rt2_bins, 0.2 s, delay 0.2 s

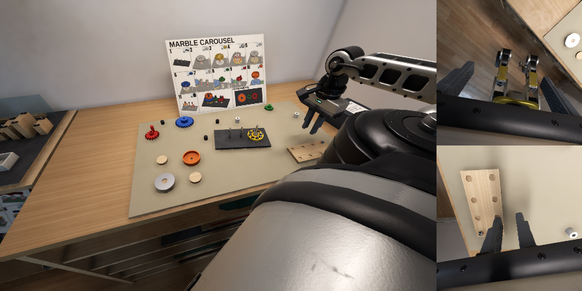R 171 -577 881, 0 0 -100, 94 -34 0, 23. L 317 129 1114, 0 0 -100, 0 -100 0, 110. Base. Head -46 46. Camera 96 -58 1229, 49 -50 -72, -72 -70 0

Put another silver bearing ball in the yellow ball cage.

0 113 118 125 128 127 157 197 128 128 128 128 128 128 0 128 128 128 128 128
